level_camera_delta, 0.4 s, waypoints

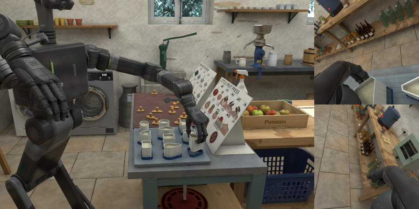R -278 225 627, 0 100 0, 89 0 -45, 96, tips 15 -12 123, 21 106 124, 4 106 125, -13 107 122, -28 104 102. L 163 494 1025, 1 100 1, -58 0 82, 50, tips 15 -13 124, 24 -79 126, 7 -79 126, -10 -42 56, -22 -42 51. Base. Camera 587, 0 32 95, 100 0 0

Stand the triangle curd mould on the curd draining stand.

R500500500 L500504500500500500485t501480497i499511499m500511498r500500500l500500500 B500500500
